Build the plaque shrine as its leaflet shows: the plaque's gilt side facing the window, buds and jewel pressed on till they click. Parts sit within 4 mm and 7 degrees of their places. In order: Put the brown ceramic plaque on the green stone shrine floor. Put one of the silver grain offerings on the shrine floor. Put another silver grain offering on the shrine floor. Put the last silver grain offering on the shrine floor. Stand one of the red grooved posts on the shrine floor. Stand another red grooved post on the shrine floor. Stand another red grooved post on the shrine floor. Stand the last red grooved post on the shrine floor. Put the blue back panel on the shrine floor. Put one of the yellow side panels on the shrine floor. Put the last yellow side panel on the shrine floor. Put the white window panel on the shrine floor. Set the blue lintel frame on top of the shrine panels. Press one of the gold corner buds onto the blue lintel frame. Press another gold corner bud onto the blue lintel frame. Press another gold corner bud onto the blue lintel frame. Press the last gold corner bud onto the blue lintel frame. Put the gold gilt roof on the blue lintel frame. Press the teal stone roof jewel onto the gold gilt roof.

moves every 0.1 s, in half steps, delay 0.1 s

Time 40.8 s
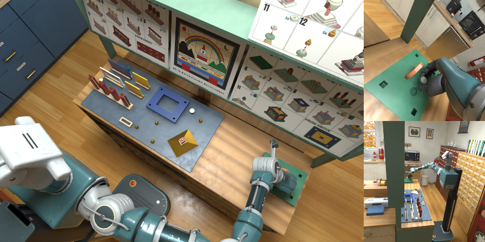C567 R586747283501600499595499468017t515530624i524563625m506563625r490543558l479541552e519674223

R496506499
R497498500
R499498499
hold
hold
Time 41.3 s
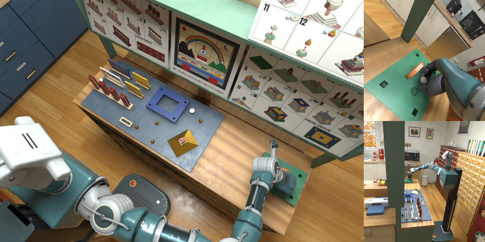C567 R586747283500600499595499468017t514530624i524563625m506563625r490543558l479541552e519674224

hold
hold
Rt501505499i500496499m500499499
Rt500502500i500499500m500499500
Rt500499500i500501500m500501500
Rt500499500i499502500m500502500
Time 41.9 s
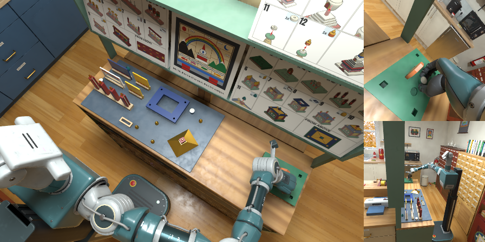C567 R586747283501600499595499469018t514530625i524563625m506563625r490543558l479541552e519674223

Rt500498500i500502500m500503500
Rt500497500i500503500m500503500
Rt500493500i500506500m500506500r500499502l500499502
Rt500493500i500505500r500498504l501498503
Rt501493500r500500504l500499505
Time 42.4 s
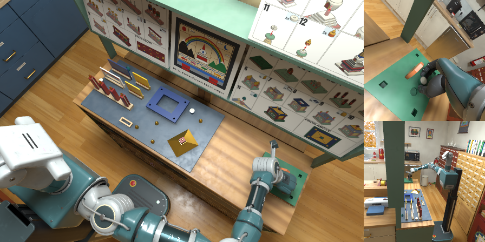C567 R586747283500600499595499468028t514526625i524569625m506568625r490542559l479540553e519674223

Rr500500504
R496494499t501500500m501501500r499500503l500500503
R496482499t500502500
R493472499r500500502l500500502
R482466499r500500502
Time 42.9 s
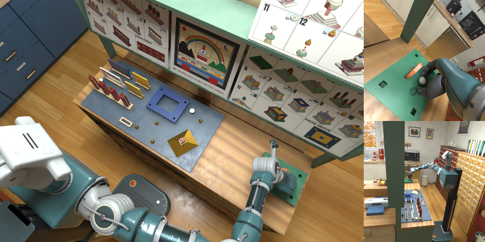C567 R586745282501600499595499469034t515522625i524571625m507571625r490541564l479539558e519674223

R468468502
R454472514499494499500r500499501
R442478533497486500500
R430482555497476500500
R419488569496468502500
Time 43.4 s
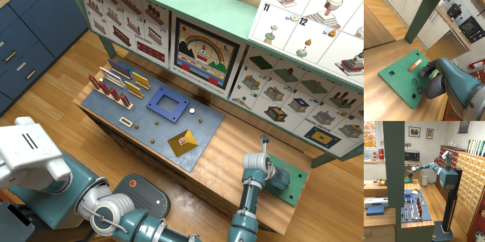C567 R576739287501600498597498475033t515523625i524571625m507571625r490541566l478539559e517674219

R411494584493460502500
R407498594493454502500e514484541
R408500595493450502500
R411500592494450500500
R414502586494450500500
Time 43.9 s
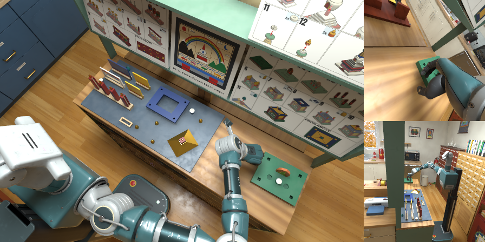C567 R553738309502600492599499514033t515523625i524571625m507571625r490540566l478539559e520671227

R417502586494450500500e513486553
R418500585494450497500e512484558
R417500586494450497500e511486562
R417502586494452497500e508490570
R414502589496452496500e505488576
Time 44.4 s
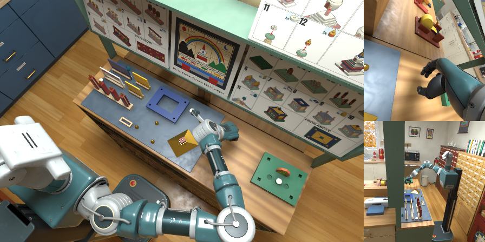C567 R532738331508599489583499555033t515523625i524571625m507571625r490540566l478539559e523668242

R411504592496450496500e501486581
R410502591497452497500e497490582
R415504585497458497500e492492585
R422504578498466496500
R436506566500474497500
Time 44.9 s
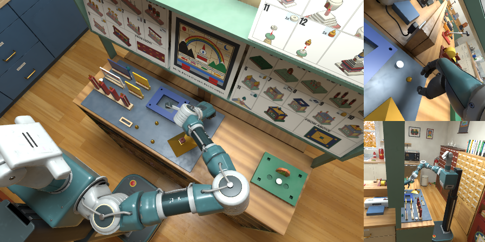C567 R511740354516598490554500584033t515523625i524571625m507571625r490540566l478539559e523664265

R447506554500480497500
R460506540500488500500
R471506528500494500500
R481506518
R485508510
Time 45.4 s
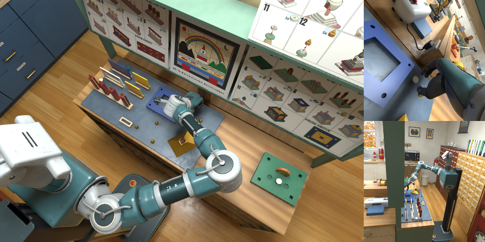C567 R500742366519598491543500590033t515523625i524571625m507571625r490540566l478539559e520665279

R489508506
R494508503
hold
R497502500
hold
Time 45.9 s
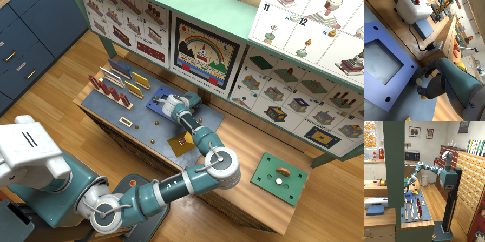C567 R499744367519598491543500590033t515523625i524571625m507571625r490540566l478539559e519667282

hold
R499502499e499494501
R503512500t500498500i500503500m500502500
R504524501
R503528500t500498500
R500524500
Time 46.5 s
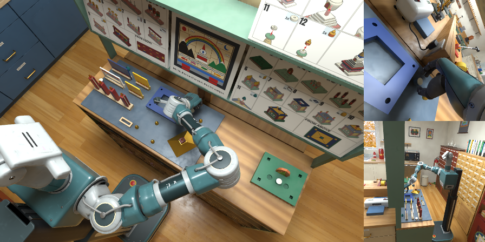C567 R499747367518598491543500590037t515521625i524573626m507573625r490540566l478539559e519667282

R497514500
R497510500
hold
R499502499
hold
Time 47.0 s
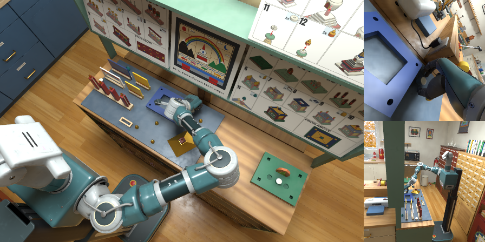C567 R500750367519598491543500590037t515521625i524574626m507573625r490540566l478539559e519670283

hold
R497500500t500506500i500495500m500495500
hold
R499500499t500506500i500495500m500495500
Rt500505500i500494500m500495500
Rt500504500i500495500m500495500
Rt500505500i500494500m500495500
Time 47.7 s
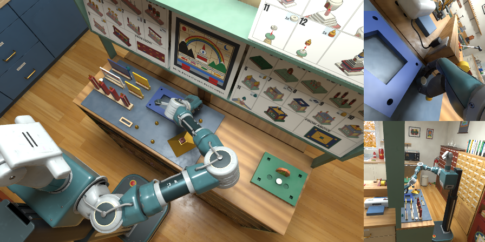C567 R500751367519598491543500590025t515527625i524568626m507567625r490540566l478539559e519670283

Rt500505500i500494500m500495500
Rt500499500i500499500m500495500
R497500500m500495500
R497500500t500506498i499496498m500499499
Rt501512498i499494499m499499499r500500497l501500498
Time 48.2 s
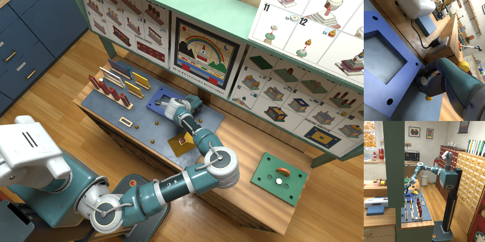C567 R500751367519598491543500590020t515528625i524564626m507561626r490540566l478539559e519670283

Rt501509498i500495499m500501499
Rm500499499r500500497l501500497
Rr500500497
R497498500l500501498
R499486499r500501498
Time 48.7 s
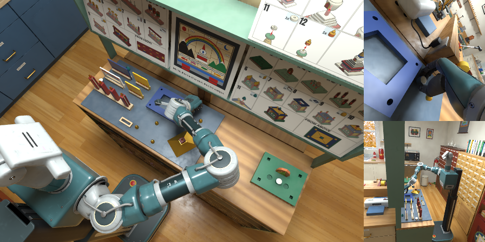C567 R500751367519598491543500590017t515530625i525563626m507562625r490540562l479539556e519670283

R501472496i498495499l500501499
R511464488
R522466479500498500500
R540468469500496500500e512482449
R554474460500494500500e516486430
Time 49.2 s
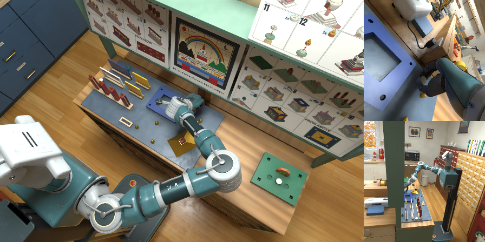C567 R503745365519598491543500590017t515530624i524564626m507562625r490541561l479541555e520667278

R572478447500490500500e517492409
R586484435500486500500e513496395
R598486425501482499500e507500384
R602488417501480499500t502507499i499493498r500501499l500500499e500506377
R602490412501480499500t502508499r500501498e492512383
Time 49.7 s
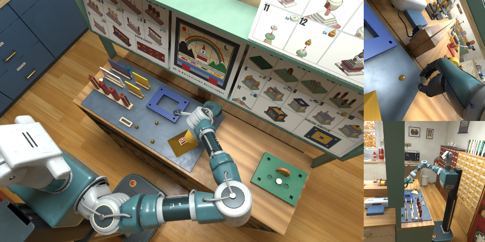C567 R523740351519598494533500594017t515530624i524564626m507562625r490541561l479541555e524665255

R599492409500480500500t502509498m500498499l500500498e486526391
R596490403500478500500r500500498e480530396
R593492398500476497500i499493498
R587490395500476497500
R581490393499478499500
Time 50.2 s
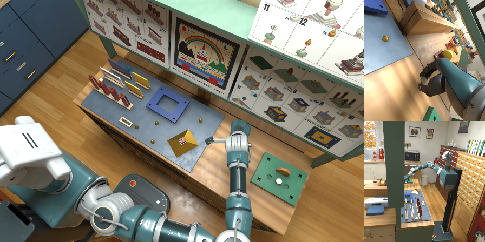C567 R549738327520598498514499599017t515530625i524564626m507561625r490542558l478541553e520670226

R576492393500480500500
R570494396501480499500
R562498405500484497500
R554502419499486499500
R542508435499490499500
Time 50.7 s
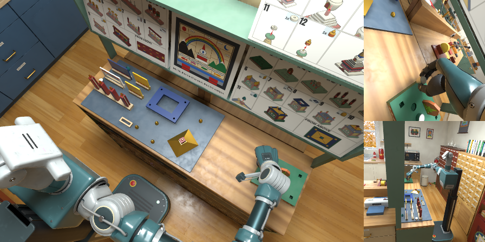C567 R569736301521598502497498600017t515530625i524564626m507561625r490542558l478541553e514676211

R532510451500494500500
R521512462
R515514473
R508518483499500499500
R504520490
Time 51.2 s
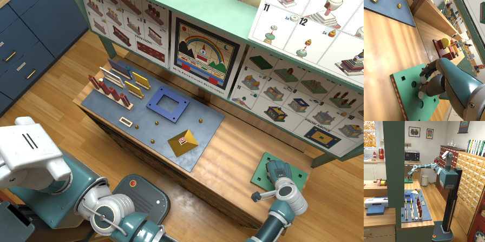C567 R578740288520598503492498600017t515530625i524564626m507561625r490542558l478541553e513676210

R498516496
R497510497
hold
R497500500
hold
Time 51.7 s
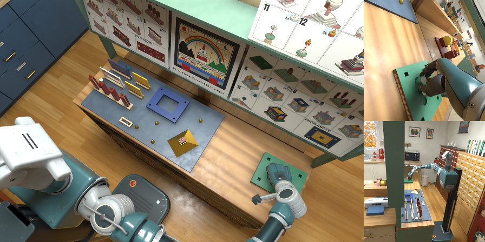C567 R579744287520598503492499600017t515530625i524564626m507561625r490542558l478541553e513677211

hold
hold
R496500502t501508498i499492498m500499501l500501499
R497506503
R497508503501500501500
R497506503
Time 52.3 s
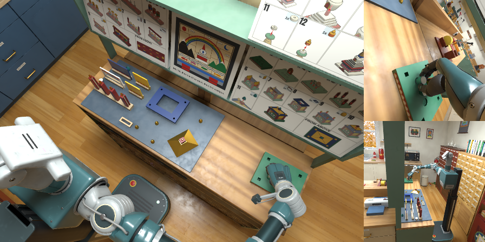C567 R579745287520598503492499600017t515530625i524563626m507562626r490542558l478541552e513677211

R497504500
R496502499
R496504499
R496504499
R497506500
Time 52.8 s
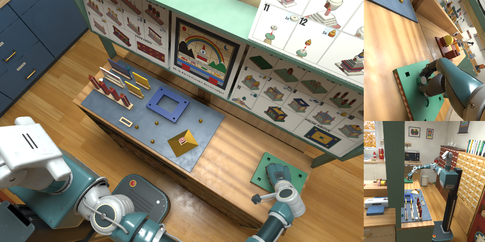C567 R579746288520598504492498600017t515530625i524563626m507562626r490542558l478542552e514677212

R497506500
R497508500
R496498499
hold
hold
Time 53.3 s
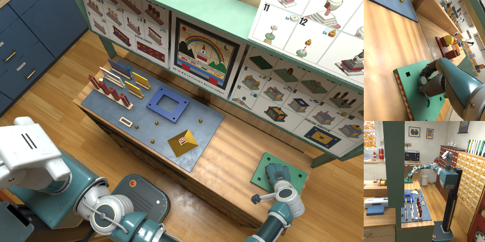C567 R579747288520598504492498600017t514530625i524563626m507561626r490542558l478542552e514677212

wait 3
Rt502505499i499497499
Rt500499500i500499500m500499500
Ri500501500m500501500
Rt500498500i500502500m500502500
R497498500t500498500i500503500m500503500
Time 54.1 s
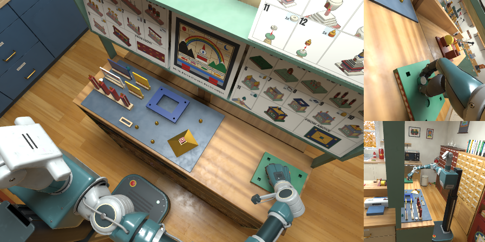C567 R579747288520598504492498600019t514528625i524563626m507561626r490542558l478542552e514677212

Rt500498500i500504500m500504500
Rt500493500i500509500m500509500r500500502l500499501
Rt500496499i499509499l501498505
Rm500505500r500499506l500499504
Ri499501499m500501499
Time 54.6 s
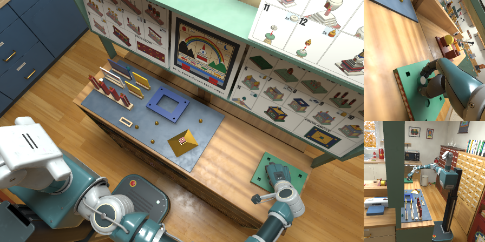C567 R579747288520598503492498600033t514523625i524571626m507570626r490542559l478540553e514677212

Rt501500500i500498500r500499505l500500502
Rr500500502
R496490499i500498500r500500502
R494478500i500499500l500500502
R486470506
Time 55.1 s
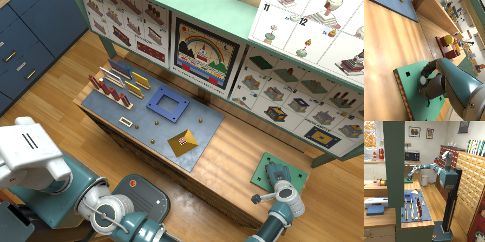C567 R579747288520598503492498600034t515522624i524571625m507571625r490541565l478540557e514677212

R472472515500498500500
R457476525500496500500l501500501
R446478534500494500500l501499501
R432478543499490501500
R414480554497486503500
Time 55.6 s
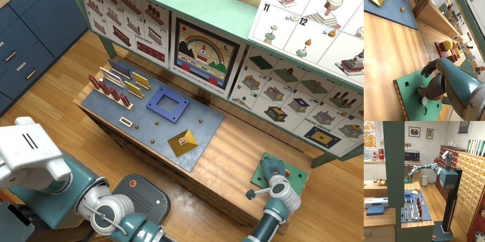C567 R572740292520598504490498599033t515522624i524571625m507571625r490541566l479540559e512677209

R399478564497484503500
R388478570497480503500
R384476575497478503500
R381478575497476503500
R379478576497474503500
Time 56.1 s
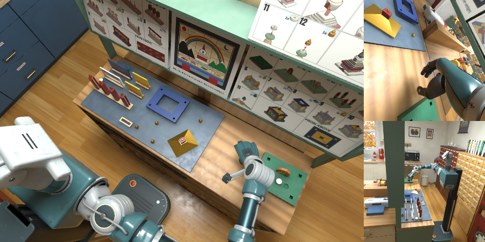C567 R546735309517598504475500597033t515522624i524571625m507571625r490541566l479539560e513676211

R379478576496474504500
R379478576496474504500e526476566
R382478576494472503500e529470577
R382476576496470502500e527468585
R381480575494470503500e523472598
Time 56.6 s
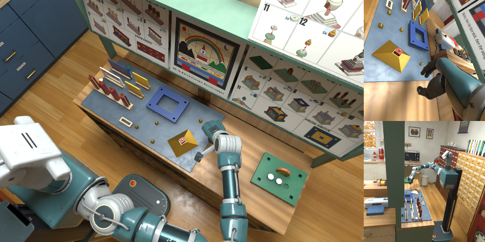C567 R516729328514599504453503588033t515522624i524571625m507571625r490541566l479539560e520671226

R381478575494470503500e518470607
R381478575494470503500e511470614
R379478576496470502500
R379478576496472502500
R381478575494472500500e483476627
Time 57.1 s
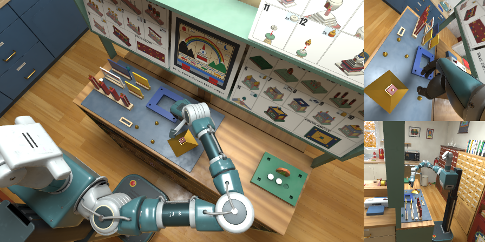C567 R485724348512599502431507572033t515522624i524571625m507571625r490541566l479539560e523663255

R381478575494470500500e470478631
R381478575497470500500e459482629
R379480573496472502500e449488625
R381478575496474502500
R381478575496474499500
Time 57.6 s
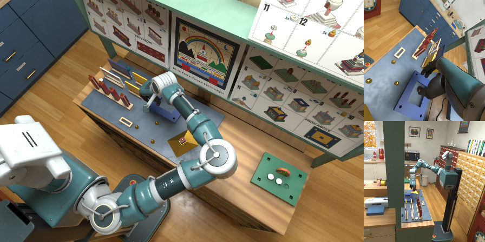C567 R455719367511599500415510551033t515522624i524571625m507571625r490541566l479539560e514657289

R381480575496474499500e415498615
R379478573496476499500
R384478572499478499500
R388482570499480499500
R397486563499482499500
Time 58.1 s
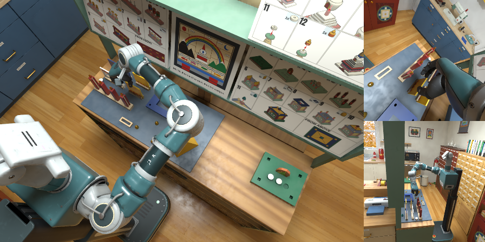C567 R424713386512599498406513530033t515522624i524571625m507571625r490541566l479539560e491658318

R408488554499486499500
R425492545500490500500
R440496537500492500500
R456498527
R468500517
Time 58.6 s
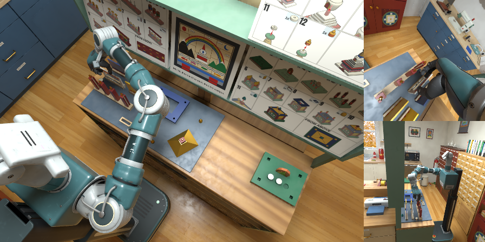C567 R402711400513599497403514518033t515522624i524571625m507571625r490541566l479539560e465662333

R480502509
R489504506
R494504503
hold
R497500497
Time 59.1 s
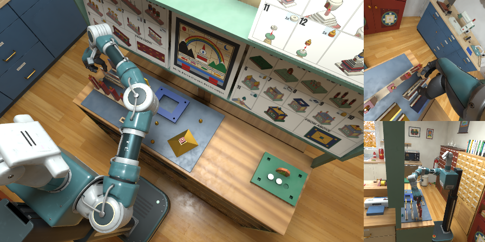C567 R397712404514599498403514518033t515522624i524571625m507571625r490541566l479539560e458663335

hold
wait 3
R503498497
hold
R501500496
hold
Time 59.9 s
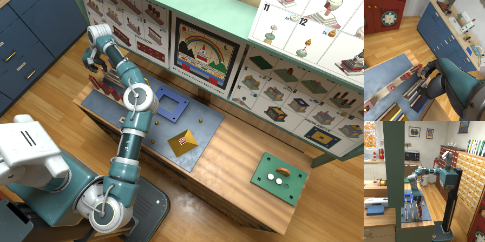C567 R397712404514599498403514518033t515522624i524571625m507571625r490541566l479539560e458663335

R500500497
B500501500
B500508500
B499521500
B499535500
B498541501
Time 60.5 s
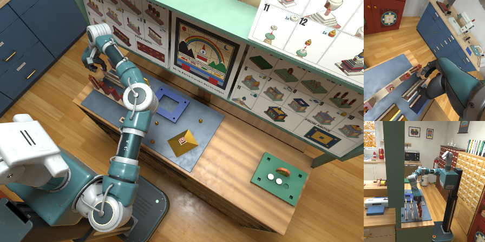C567 R396711405513599498403513518033t515522624i524571625m507571625r490541566l479539560e456663337

B499538501
B499527500
hold
hold
hold
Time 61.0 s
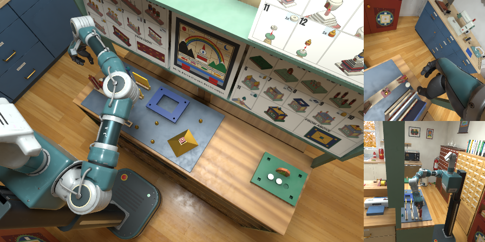C567 R380712415514599497403514518033t515522624i524571625m507571625r490541566l479539560e442663345

hold
hold
hold
hold
hold
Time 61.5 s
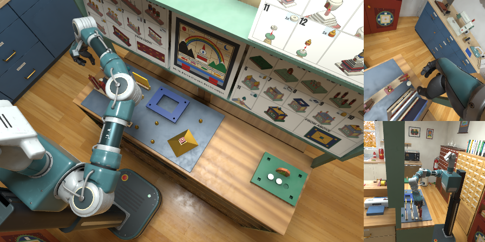C567 R382712414514599498403514518033t515522624i524571625m507571625r490541566l479539560e443663345

R500502497t500499500i500501500m500501500
R500516500t500498500i500502500m500503500
R500534503
R499556504
R500572503
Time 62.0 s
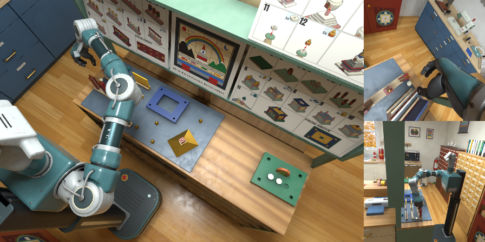C567 R382715414514599498403514518037t515521624i524573625m507573625r490541566l479539560e442666345

R500580500
R500580500500502500500
R499572499
R500562497
R500546497
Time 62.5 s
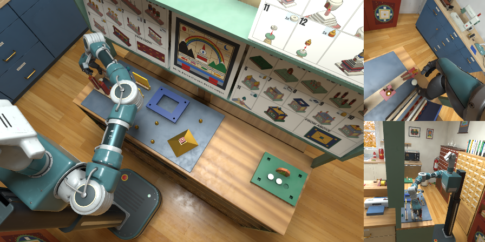C567 R382735415513599497403514519038t515521624i524573625m507574625r490541566l479539560e442677346

R500532497
R500518497
R500512497e499518499
R501506499e499518499
Re499516499
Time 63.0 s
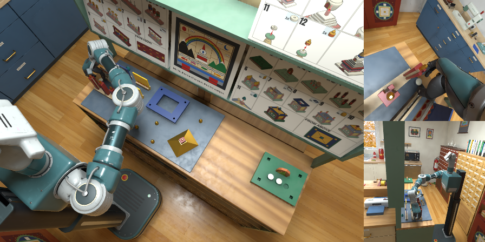C567 R382743415514599497403514519038t515521624i524573625m507574625r490541566l479539560e441683346

hold
hold
hold
R500512497
R501526499
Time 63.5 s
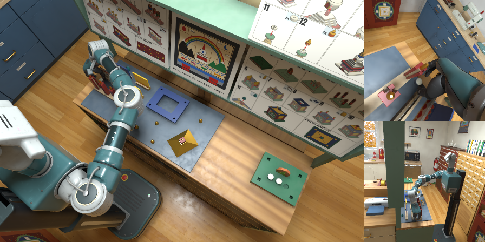C567 R382744415514599497403514519038t515521624i524573625m507574625r490541566l479539560e441685346

R500528497
R500522497
R498514496
R500510497
hold
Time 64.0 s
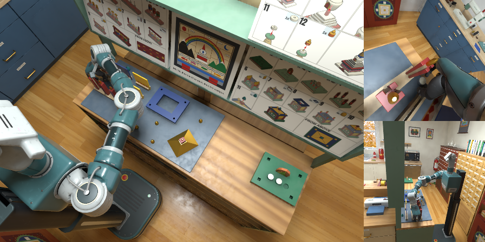C567 R382750415513599497403514519038t515521624i524573625m507574625r490541566l479539560e441688346

R500502497
hold
R500500497
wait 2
R499500499t500505500i500495500m500495500
hold
Rt500505500
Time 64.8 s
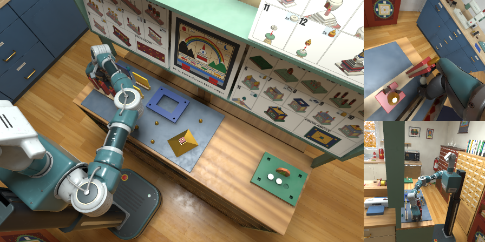C567 R382750415514599497403514519034t515523624i524571625m507572625r490541566l479539560e441689345

Rt500504500i500495500m500495500
Rt500504500i500495500
Rt500504500m500495500
Rt500504500i500495500m500495500
Rt500499500i500499500m500495500
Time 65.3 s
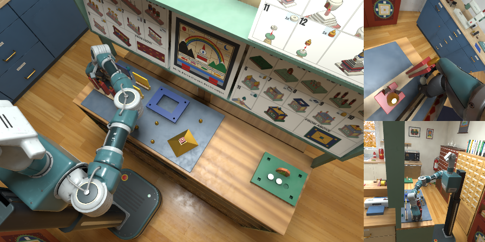C567 R382750415514599497403514519021t515528624i524564625m507565625r490541566l479539560e440689346

Rm500495500
Rt500504499i500498499m499500499
Rt501510498i500496499m499500499r500500498l500500498
Rt500508498i500497499r500500497
Rt500505499m500499500l501500497
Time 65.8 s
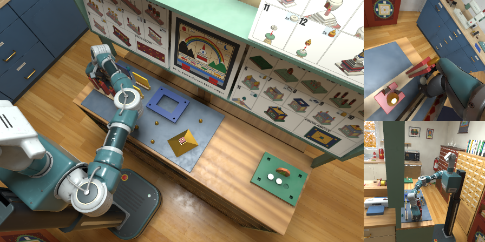C567 R382750415514599497403514519018t515529624i524563625m506563625r490541565l479539559e440689346

Rr500500497l501500497
R500498497t501504499r500500497
R500484497m500498499l500501498
R500468497t501505499i499496499r499501498
R500452497l500501499
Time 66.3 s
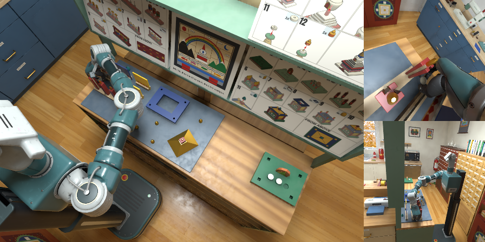C567 R382748415514599497403514519018t515529624i524563625m506563625r491540561l479539555e441688346

R500442497l500501499
R500428497r500501499
R501412496500504500500t501506499e509448503
R510394490500512500500l500500499
R528386479500522500500r500500499
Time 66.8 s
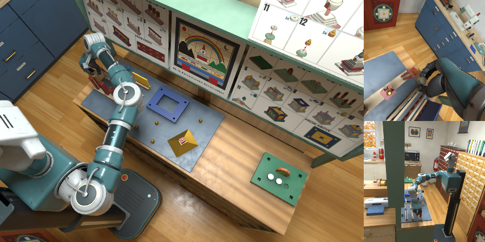C567 R382730415514599497403514521018t515529624i524563625m506562625r490542559l479541554e443680346

R566418455500530500500
R604462433500534500500t501507498i499495499m500498499r500500499e634464442
R625492420500538500500e643478423
R625502417499540501500r500501499l500501499e633480408
R623508415497540500500t501506499e618484397
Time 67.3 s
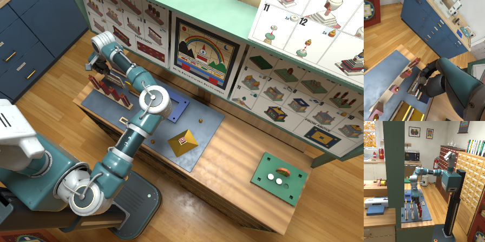C567 R405717401513599494413514548018t515530624i524563626m506563625r490542558l478541553e469667334

R622502417499542499500
R620502418499546499500
R622504420497548500500
R622504420497548500500e568494375
R622506420499548499500e557494369
